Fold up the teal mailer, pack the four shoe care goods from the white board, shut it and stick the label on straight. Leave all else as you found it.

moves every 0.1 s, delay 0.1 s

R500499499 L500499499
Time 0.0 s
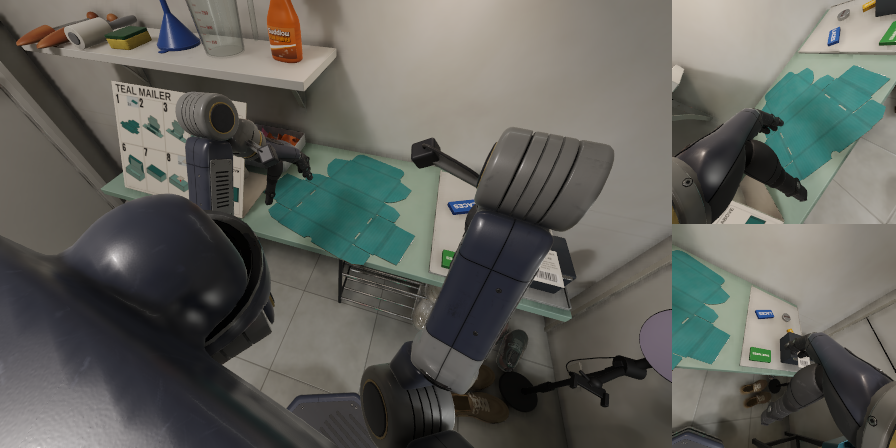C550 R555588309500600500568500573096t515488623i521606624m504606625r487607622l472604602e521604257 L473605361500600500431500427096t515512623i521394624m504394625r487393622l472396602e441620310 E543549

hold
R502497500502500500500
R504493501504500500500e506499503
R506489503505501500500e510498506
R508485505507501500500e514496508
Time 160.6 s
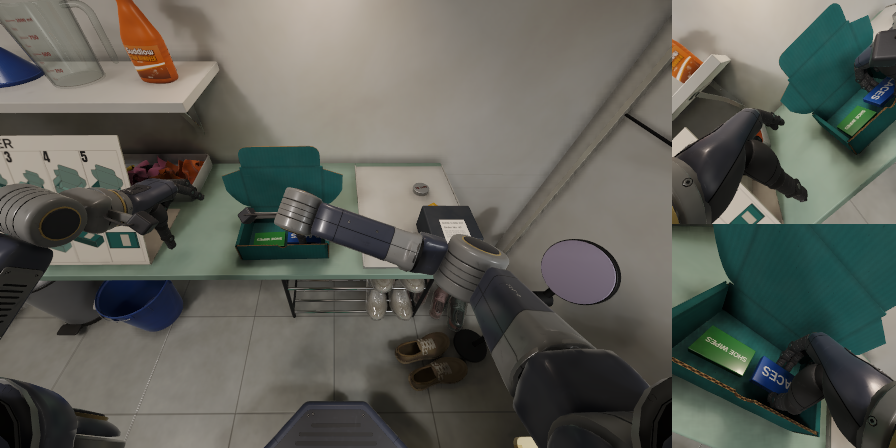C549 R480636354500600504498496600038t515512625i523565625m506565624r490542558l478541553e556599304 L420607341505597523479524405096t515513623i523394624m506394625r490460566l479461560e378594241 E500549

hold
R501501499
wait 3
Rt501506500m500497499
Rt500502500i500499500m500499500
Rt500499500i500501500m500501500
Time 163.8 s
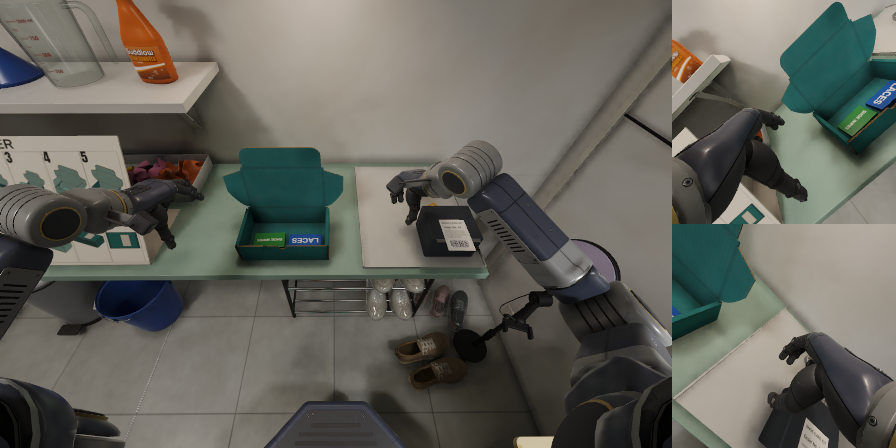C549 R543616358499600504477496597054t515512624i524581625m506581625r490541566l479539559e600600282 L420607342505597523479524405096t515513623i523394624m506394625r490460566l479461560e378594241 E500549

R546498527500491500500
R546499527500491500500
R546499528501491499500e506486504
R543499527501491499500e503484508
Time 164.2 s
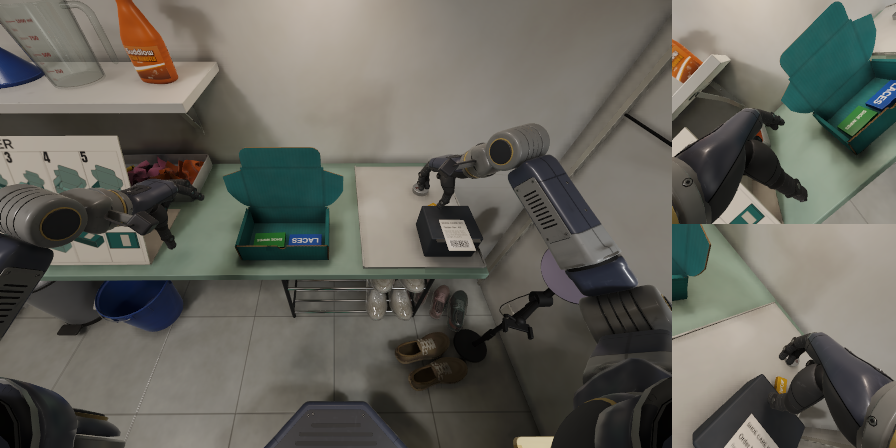C549 R561616368498600503466497594054t515512624i524581625m506581625r490541566l479539559e604597280 L420607341505597523479524405096t515513623i523394624m506394625r490460566l479461560e378594241 E500549

R527499517
R508499505501498500500
hold
hold
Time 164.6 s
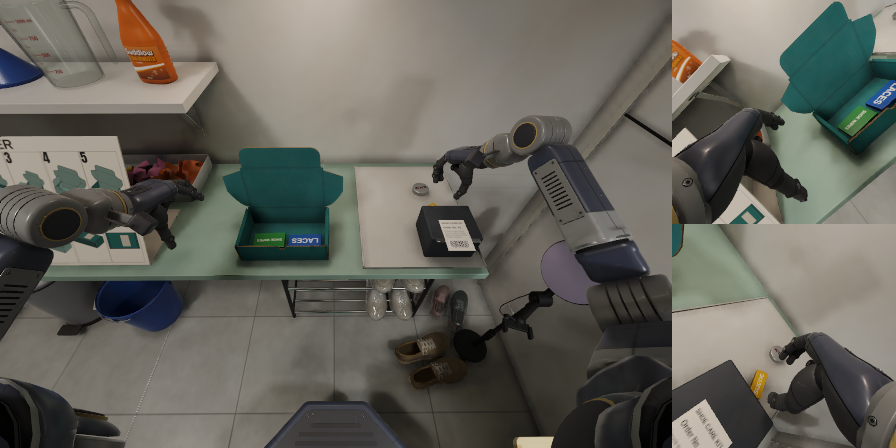C549 R572616376498600503458496590054t515512624i524581625m506581625r490541566l479539559e605593282 L420607341505597523479524405096t515513623i523394624m506394625r490460566l479461560e378594240 E500549

hold
hold
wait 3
R499501500499493500500t500492500i500509500m500509500
R498504500498486499500
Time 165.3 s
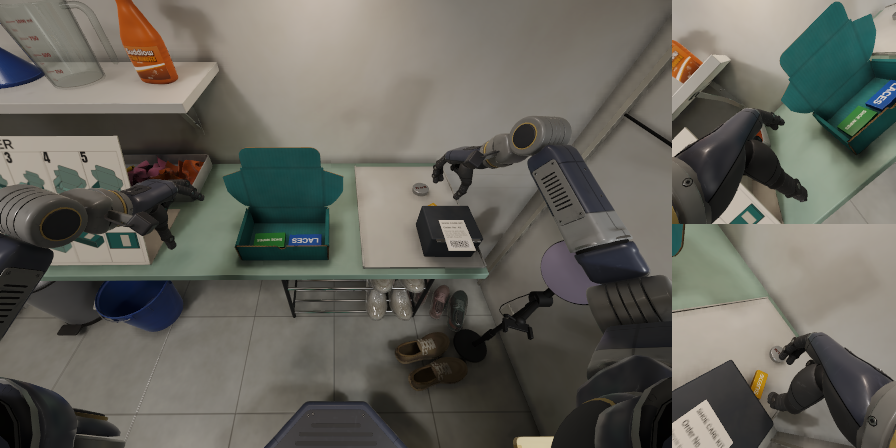C549 R572616376499600504458496591054t515512624i524581625m506581625r490541566l479539559e605593282 L420607341505597523479524405096t515513623i523394624m506394625r490460566l479461560e378594240 E500549

R497505501498484498500
R497507501498484498500
R498512501498487499500
R500518500499491499500
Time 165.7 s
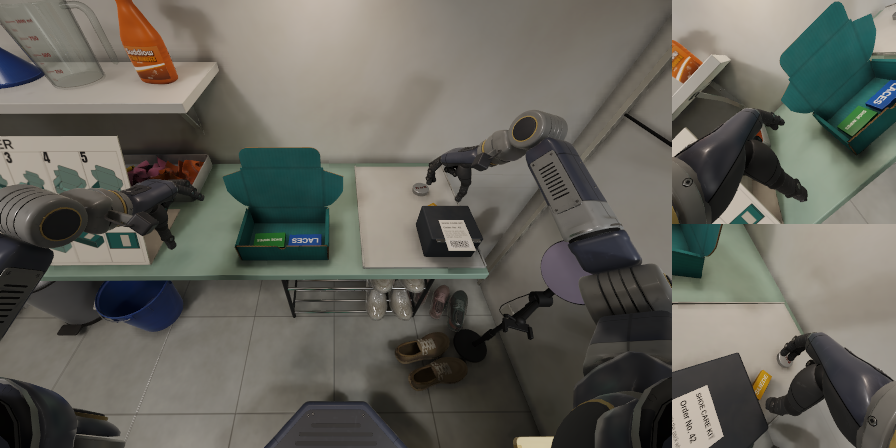C549 R571618376500600501441500581070t515505624i524590625m506590625r490541566l479539559e603591286 L420607341505597523479524405096t515513623i523394624m506394625r490460566l479461560e378594240 E500549

R501522499
R500523499500499500500
R501523499e498507498
R501524499
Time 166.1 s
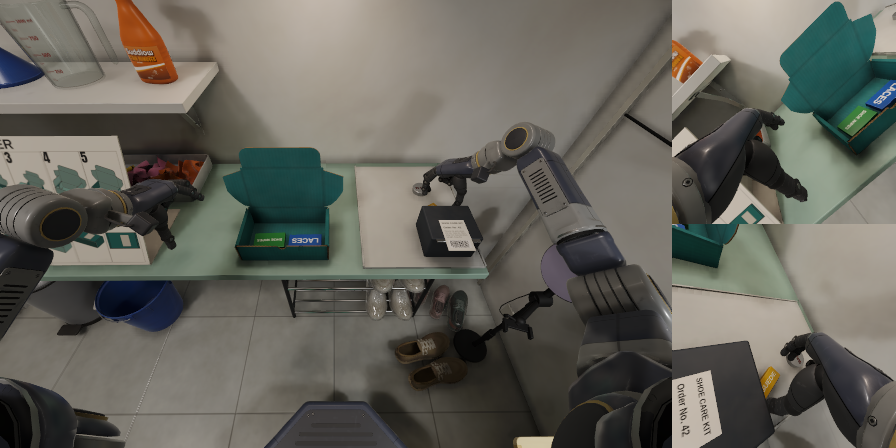C549 R571626377501600499432502574071t515504624i524590625m506590625r490541566l479539559e601594286 L420607341505597523479524405096t515513623i523394624m506394625r490460566l479461560e378594240 E500549

R500523499500500500500
R499521498
R499513498
R500505498
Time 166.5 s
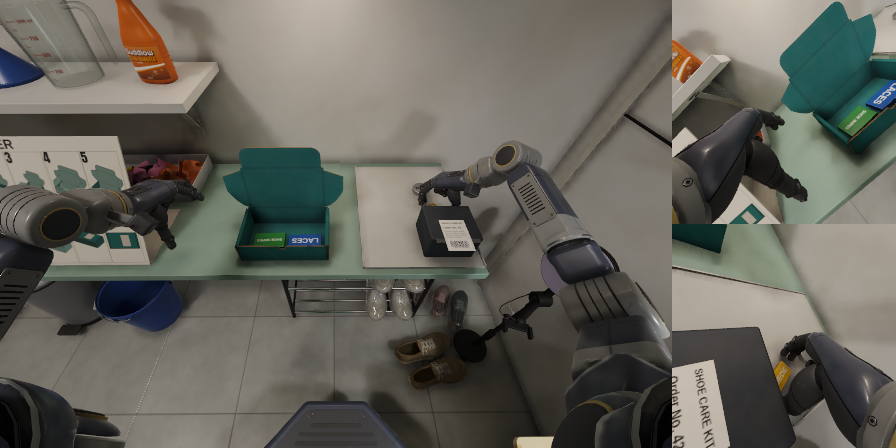C549 R571637377501600498432502573071t514504624i524590625m506590625r490541566l479539559e599598285 L420607341505597523479524405096t515513623i523394624m506394625r490460566l479461560e378594240 E500549

Rt501499500m500500501
hold
Rt502499500
Rt501504500i500495500m500496501
Rt501511500i500489500m500489501
Rt501510500i500495500m500495500r500500499l500500499
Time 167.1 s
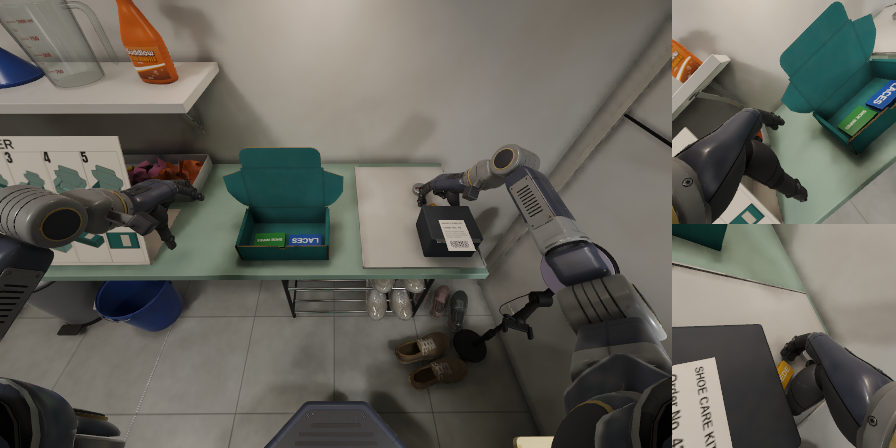C549 R571638377501600499432501573070t514504624i524589625m506589625r490541566l479539559e599598285 L420607341505597523479524405096t515513623i523394624m506394625r490460566l479461560e378594241 E500549

Rt501522498i499490500m500487499r500500497l500500498
Rt502534492i499484498m500479496l501500497
Rt503536490i499480497m500476495r500500497
Rt502530491i499480497m500476495r500500497l501501498
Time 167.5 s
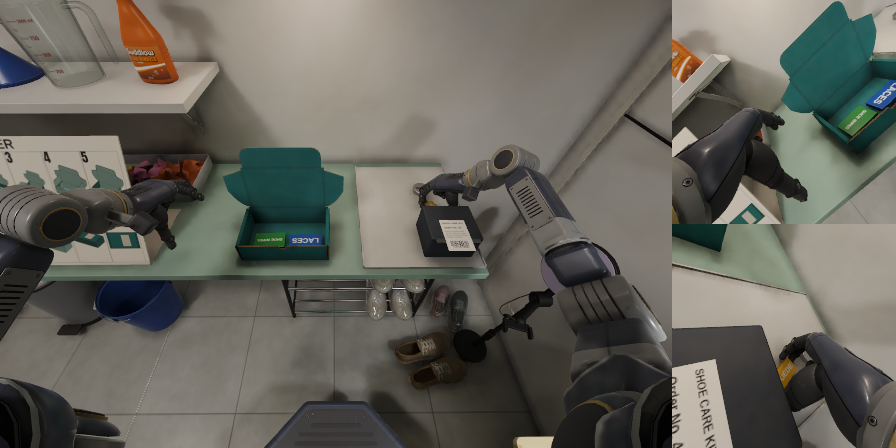C549 R571638377501600500432501573047t516520624i523580625m506585625r490541564l479539558e599599285 L420607341505597523479524405096t515513623i523394624m506394625r490460566l479461560e378594241 E500549

Rt501524494i499492499m501478497l501500498
Rt500515497i499499500m501482498r500500497l500500498
Rt500510498i499503500m501485498l500500498
Rt500506499i499504501m501487499r500501497l500500498
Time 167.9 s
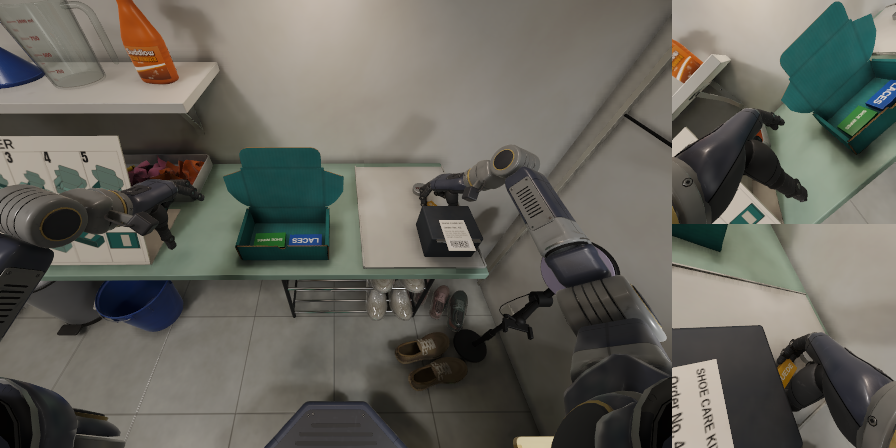C549 R571638377501600500432501573042t516521624i524571625m505585625r490541561l479540555e599599285 L420607342505597523479524405096t515513623i523394624m506394625r490460566l479461560e378594241 E500549

Rt499503500i499505501m501489499l500501498
Rt499501500m501490499r500501498
Rt499501500r500501499
R502502498t500500499i500504500m501491500r500501501l500500501
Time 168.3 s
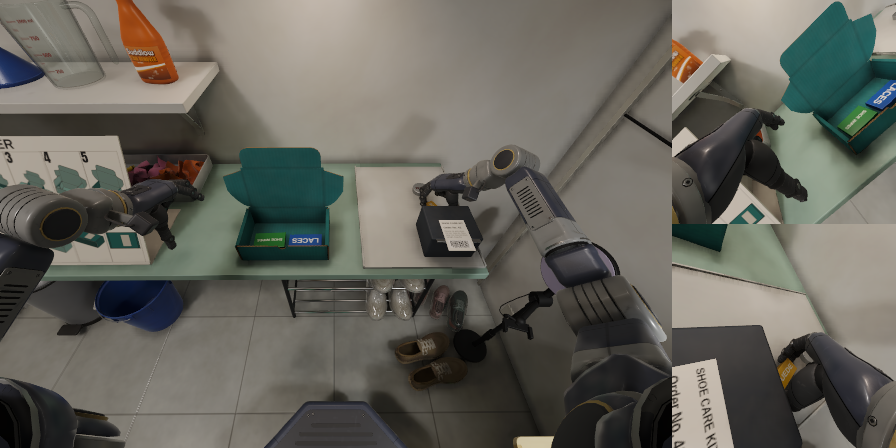C549 R571638377501600500432500573046t515518624i524575625m506585625r490541558l478541552e599599284 L420607342505597523479524405096t515513623i523394624m506394625r490460566l479461560e378594241 E500549

R501489501m501492500r500500502l500500502
R500472506t500499500i500503500r500499503l501499503
R499456513t500502500i500499500m500495499r500499503l501499503
R499451515t500506500i500497500e497467521
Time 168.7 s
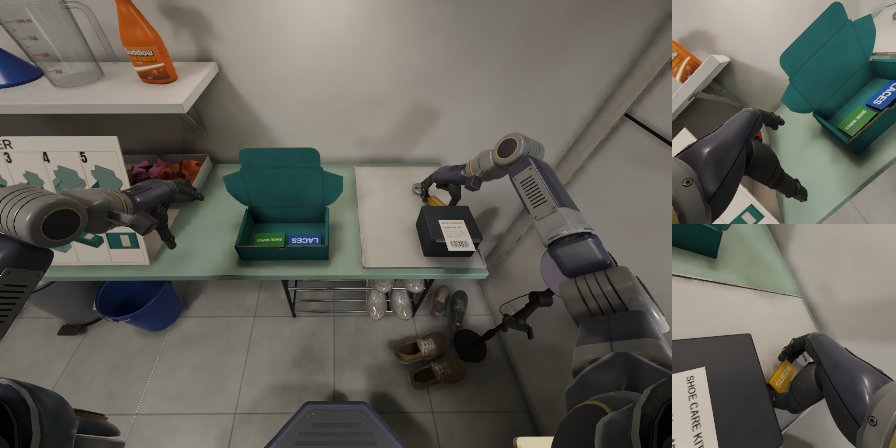C549 R571630379501600499432502573050t515514624i524578626m507581626r490541560l479540555e599595286 L420607341505597523479524405096t515513623i523394624m506394625r490460566l479461560e378594240 E500549

R490458504500502500500t501510500i500496500m500495499r499500500l500501500
R478469489500505500500t501509499r500501498l500501498
R469483474501506500500t501506499i499499499m500496499
R464494464501507500500t500504499
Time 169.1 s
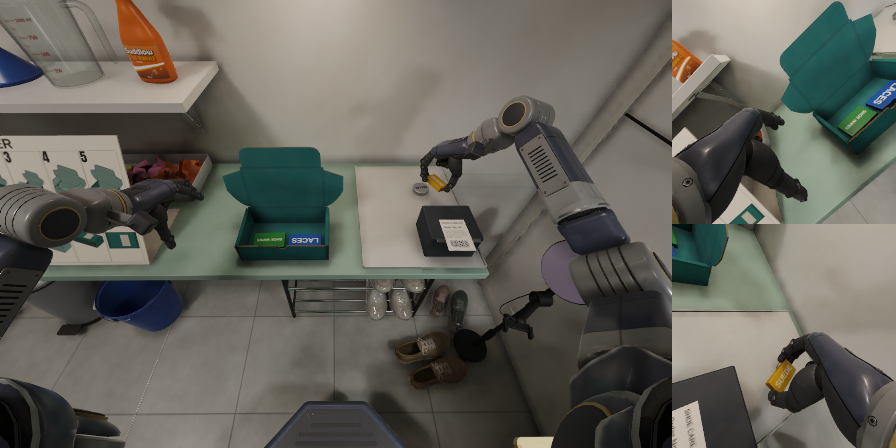C549 R564614379501600499436502577048t516516625i524575626m507581626r490542560l479541555e600587291 L420607341505597523479524405096t515513623i523394624m506394625r490460566l479461560e378594240 E500549

R462500460500508501500t500503500i500501500e508516483
R461501460500508501500t500502500r500499502l500499501e505514486
R460501461500508500500t500503500l500499502e501512491
R459501463500509500500t500504500e497510497
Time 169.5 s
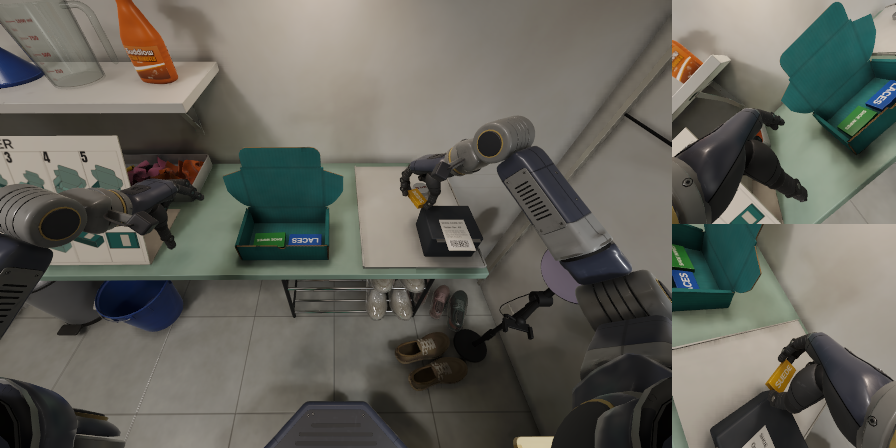C549 R547614362501600500445500584049t516514624i524576625m506581625r490541560l479540554e603594284 L420607341505597523479524405096t515513623i523394624m506394625r490460566l479461560e378594241 E500549

R455501470500510501500t500505500i500499500e490507507
R451502479500511501500e481503517
R448504488500512501500t500504500e473499525
R447505495501513501500e467497529
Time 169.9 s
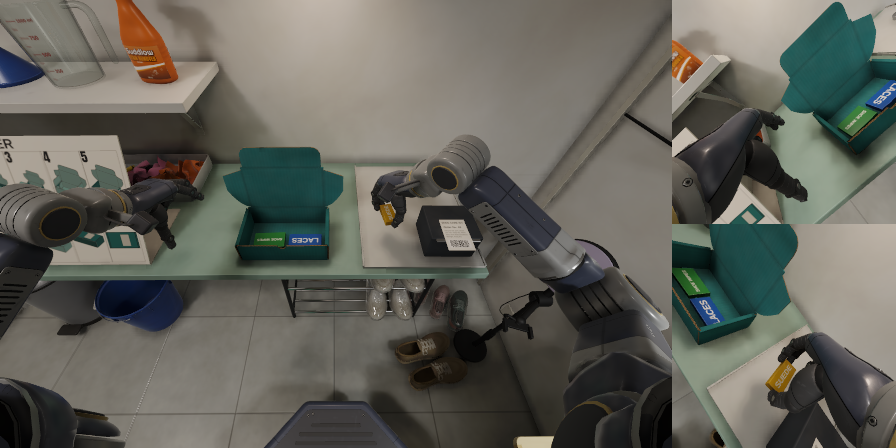C549 R530615352501600501457500590049t516515625i524576625m506581625r490541562l478540556e599597286 L420607342505597523479524405096t515513623i523394624m506394625r490460566l479461560e378594241 E500549

R446504500501513500500t500503500i499500500
R447503502501513500500m500497500
R446503503501513501500r500500501
R446504503501513501500t500504500e447491523
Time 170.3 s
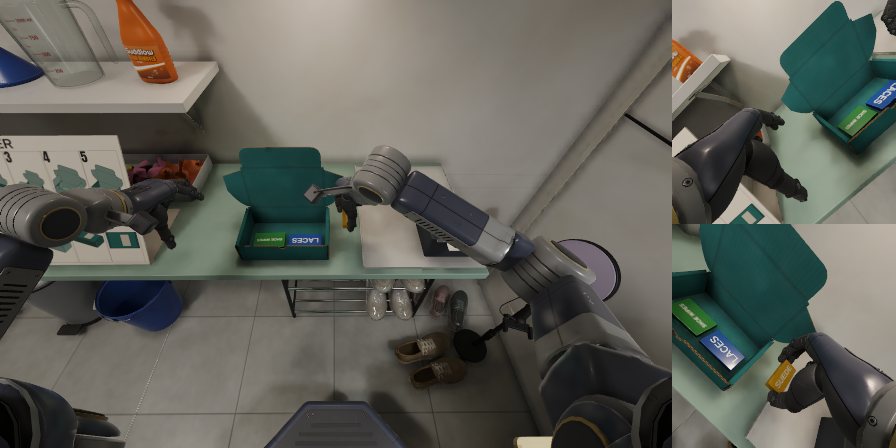C549 R507617352501600502475499597049t516514625i524576625m506581625r490541562l478540556e582595299 L420607341505597523479524405096t515513623i523394624m506394625r490460566l479461560e378594241 E500549

R446503504501513501500e445487520
R447502506502513501500m500496499e443488514
R465501504501509500500e460492507
R487499500t499503499
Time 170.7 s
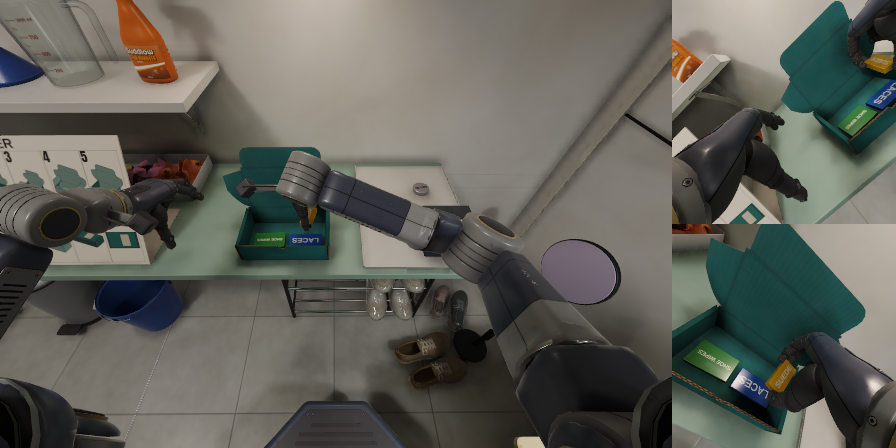C549 R480619354500600503496497600049t516514625i523576625m506581626r490541562l478540556e558590308 L420607341505597523479524405096t515513623i523394624m506394625r490460566l479461560e379594240 E500549

Rl501500501
Rm500497500
R502500499501500501500t500505500
Rt500506500
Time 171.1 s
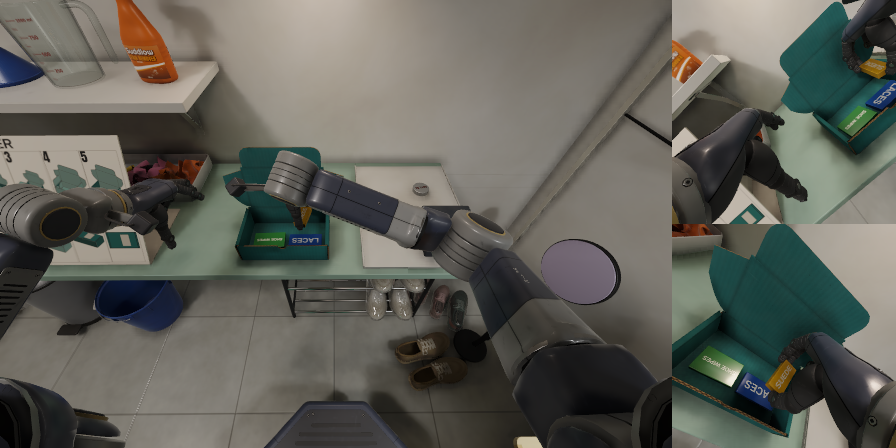C549 R479618355500600503498497600049t515514624i523576625m506581626r490541563l479539557e554589309 L420607341505597523479524405096t515513623i523394624m506394625r490460566l479461560e378594241 E500549

Rt500505500m500496499r500500499l500500499
Rt500504500
R501499499t500503500i500501500m500496499
Rt500502500
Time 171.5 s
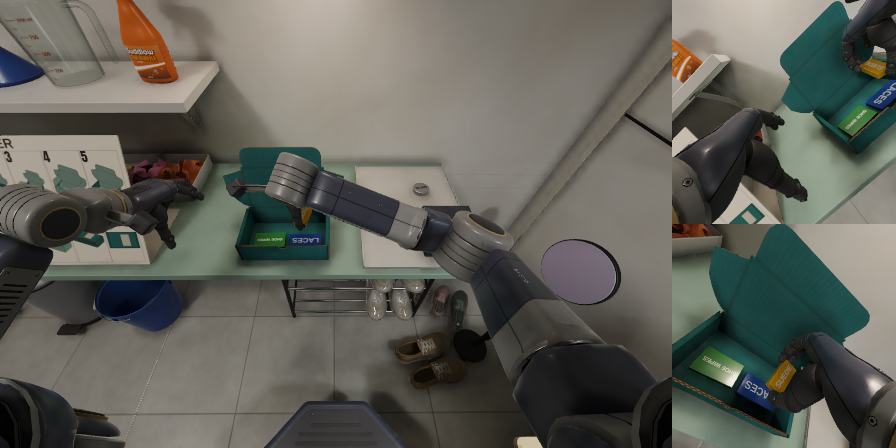C549 R479619355500600504498496600049t515514625i523576625m506581626r490541562l479539556e554589309 L420607341505597523479524405096t515513623i523394624m506394625r490460566l479461560e379594241 E500549

Rr500500501l500500501
Rt500504500i500499500
Rt500507499
R501502499500498500500t500508499i500498500r500500498l500501499
R501512498500492500500t500507499l500501498
R501523497500488500500t500505500i500499500
R500527496500488500500t500503500i500501500
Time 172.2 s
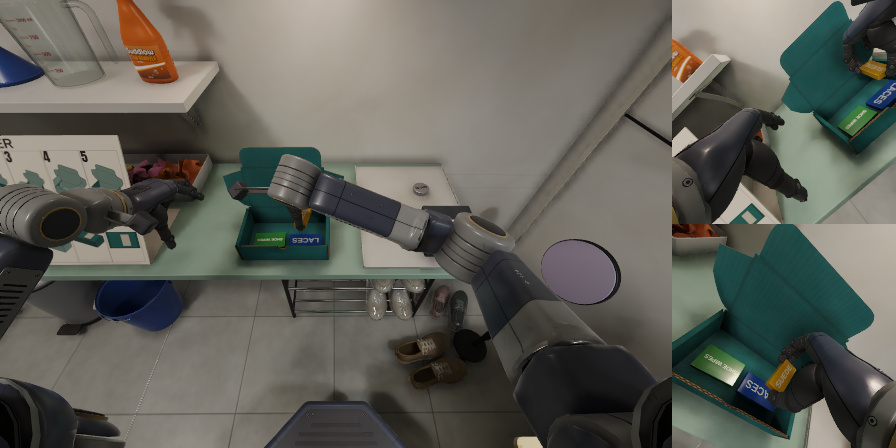C549 R479621354500600504493496600048t516516624i524576626m506582626r490541561l478540556e556591308 L420607341505597523479524405096t515513623i523394624m506394625r490460566l479461560e379594241 E500549

R499527496500490500500t500502500l501500500
R500525498r499500501l501499501e507510494
R502521500t500502500m500496500r500500502l501499502
R502511500
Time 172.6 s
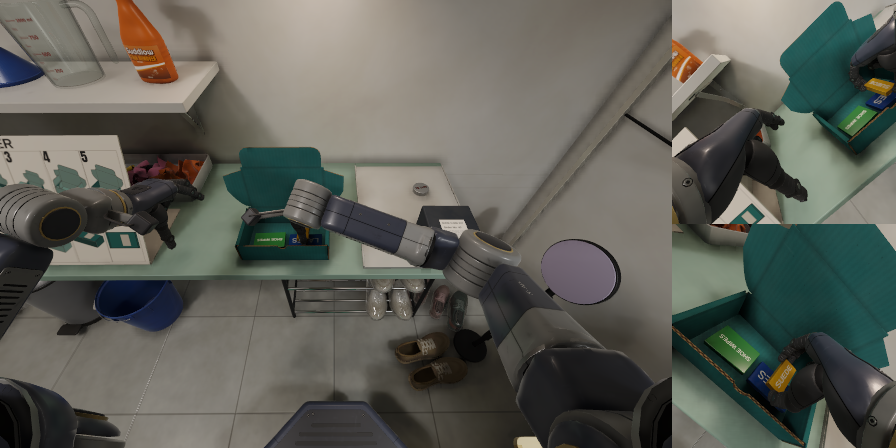C549 R479633353500600503479497598049t516515625i524577626m506581626r490541561l479540555e560597305 L420607341505597523479524405096t515513623i523394624m506394625r490460566l479461560e378594241 E500549

R501503499t500504500l500500501
Rt500505499i500499499m500496499
Rt500504499i500499500
Rl500500499
Rt500505499r499500499
Rt500504500m500497500r500500499
Rt500501500m500499500r501500500l500500501
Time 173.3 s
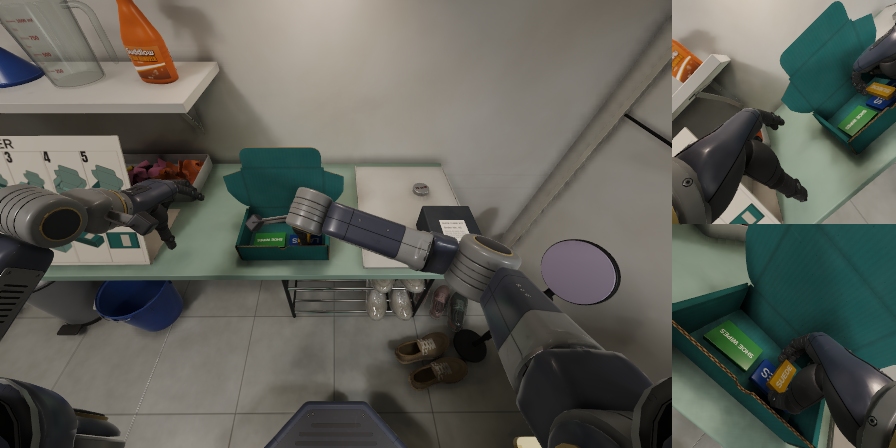C549 R479636354500600503479497598049t516515624i524576626m506581626r490541562l479540556e560598304 L420607341505597523479524405096t515513623i523394624m506394625r490460566l479461560e379594241 E500549

Rt500499500i500501500m500501500r500500501l500500501
Rt500497500i500503500m500503500r500500501
Rt500496500i500505500m500504500
Rt500494500i500508500m500505500
Rt500493500i500509500m500504500r500500502l500500501
R501499499l500500502
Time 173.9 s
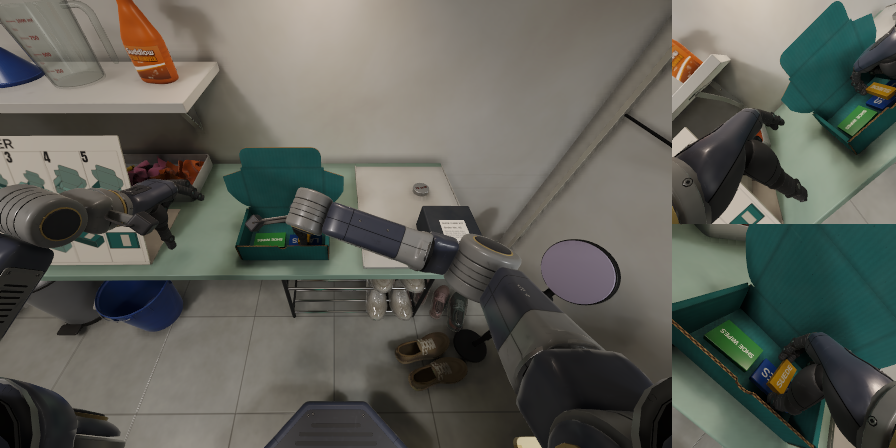C549 R479636354500600503479497598058t516511624i524581626m506586626r491541563l478540557e560598304 L420607341505597523479524405096t515513623i523394624m506394625r490460566l479461560e379594241 E500549

hold
Rr500500502
R501493499l501500501
R501474497t499500500
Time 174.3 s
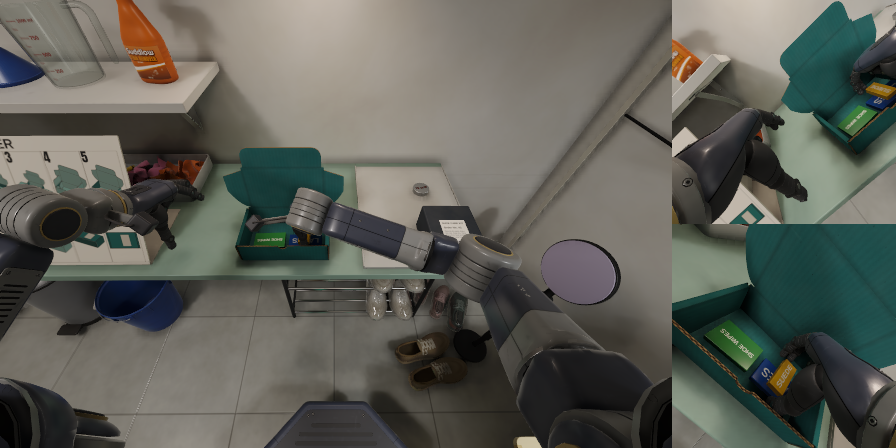C549 R479636354500600503479497598067t516506624i524587626m506588626r491541565l478539559e560598304 L420607341505597523479524405096t515513623i523394624m506394625r490460566l479461560e379594241 E500549

R506459496500499500500
R521460496500498500500e517484505
R537468497500498500500e530489500
R548479498500498500500e540498492
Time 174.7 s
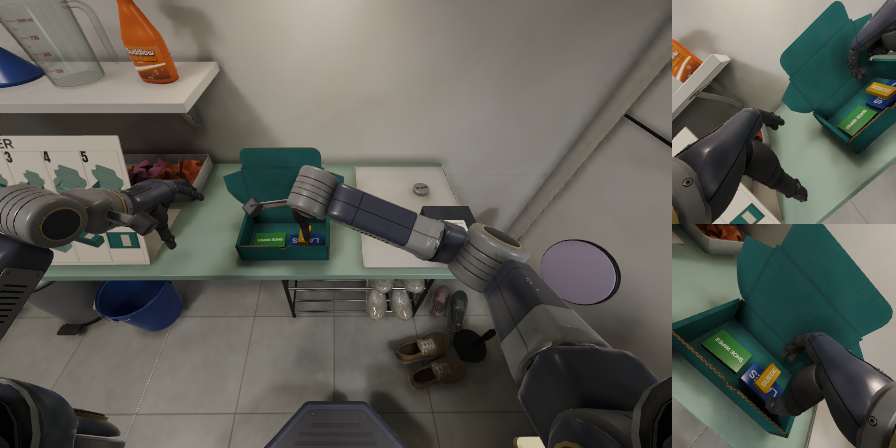C549 R483623352499600503478496598067t515505624i524588626m506588626r491541566l479539559e564593306 L420607341505597523479524405096t515513623i523394624m506394625r490460566l479461560e379594241 E500549

R553486498500497500500e543504485
R553489497500497500500e543505481
R552488496499497500500e540503480
R552487494499497500500e537502478
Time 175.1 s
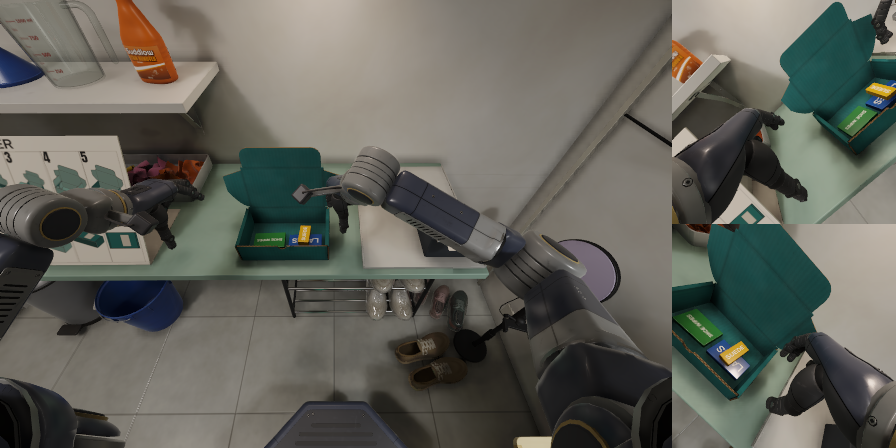C549 R504615351499600504474496597067t515506624i524588626m506588626r491541566l479539559e581594300 L420607341505597523479524405096t515513623i523394624m506394625r490460566l479461560e378594240 E500549

R552487496500497500500e536501475
R553490504500496500500
R552494514500496499500
R546501526500496499500
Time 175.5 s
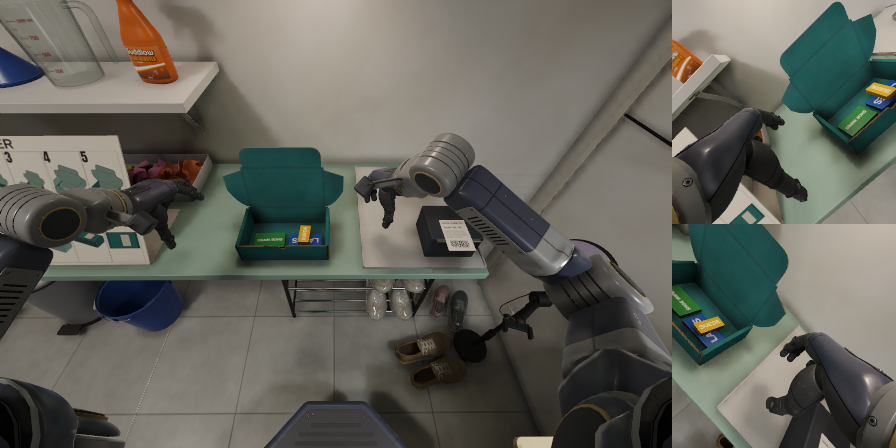C549 R527610351499600504469496595067t515506624i524588626m506588626r491541566l479539559e597595289 L420607341505597523479524405096t515513623i523394624m506394625r490460566l479461560e378594241 E500549

R538506536500495500500
R532508542500495500500e501494503
R528509545500495500500e497490509
R526510544500495500500e493490513
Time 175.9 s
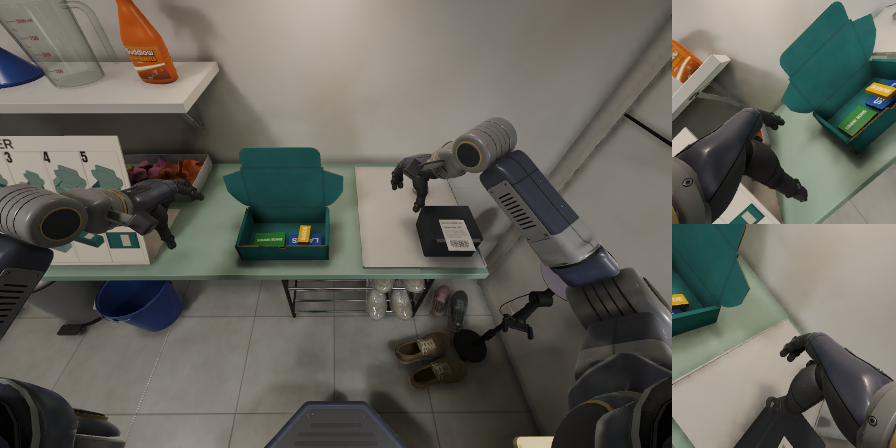C549 R543611363499600503463497593067t515506624i524588626m506588626r491541566l479539559e601594286 L420607342505597523479524405096t515513623i523394624m506394625r490460566l479461560e378594241 E500549

R525512542501495500500
R526513543501495500500
R526514543501495500500
R524513540501495499500
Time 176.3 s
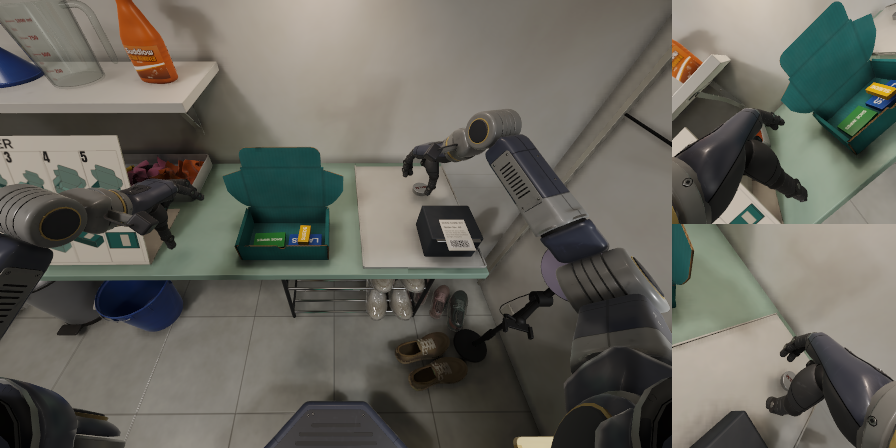C549 R556617385498600502455497589067t515506624i524588626m506588626r491541566l479539559e597590292 L420607341505597523479524405096t515513623i523394624m506394625r490460566l479461560e378594241 E500549

R521511537501496499500
R513506524501497500500
R504502508
hold
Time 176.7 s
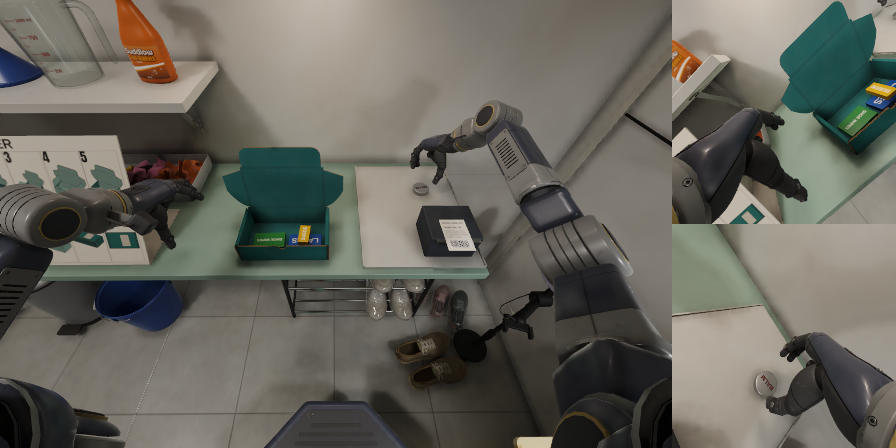C550 R565622399498600502450497586067t515506624i524588626m506588626r491541566l479539559e587583301 L420607341505597523479524405096t515513623i523394624m506394625r490460566l479461560e378594240 E500549

hold
hold
hold
hold
hold
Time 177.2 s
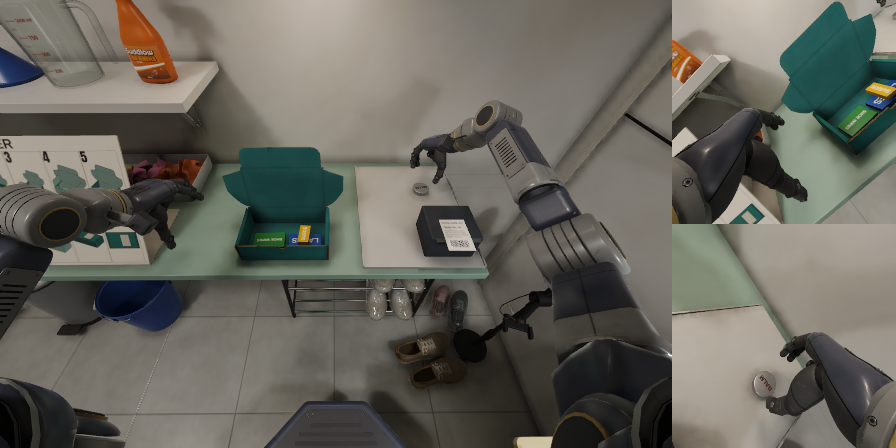C549 R565622400498600503450497586067t515506624i524588626m506588626r491541566l479539559e587583301 L420607341505597523479524405096t515513623i523394624m506394625r490460566l479461560e378594240 E500549

hold
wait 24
R501516498t500497501i500503500m500503500
R501533498501501499500t500497501
R501538499t500498500
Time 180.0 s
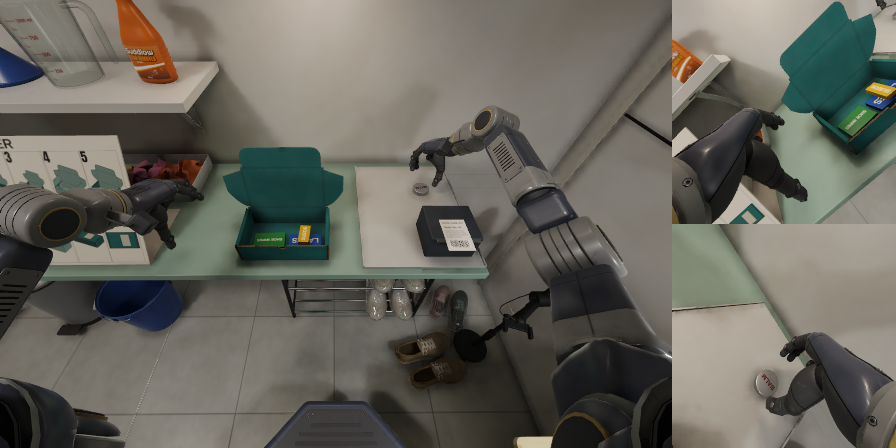C549 R566627400498600503450497586070t515504625i524589626m506589626r491541566l479539559e587585301 L420607341505597523479524405096t515513623i523394624m506394625r490460566l479461560e378594240 E500549

R500532500e494509499
R500519499
hold
R501503498
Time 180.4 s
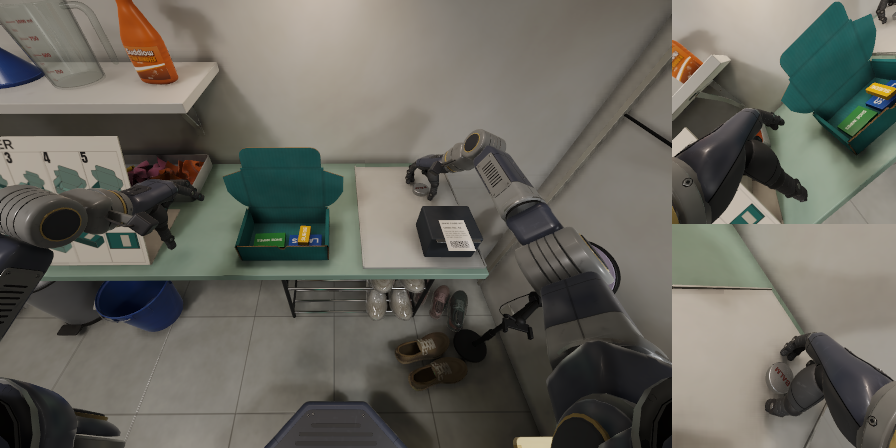C549 R565638400499600504450496587073t514503624i524590626m506591626r491541566l479539559e586590300 L420607341505597523479524405096t515513623i523394624m506394625r490460566l479461560e378594240 E500549

Rt501500500
hold
Rt501504501i500497500m500497500
Rt501513501i500489500m500489500
Rt501513500i500489500m500488500
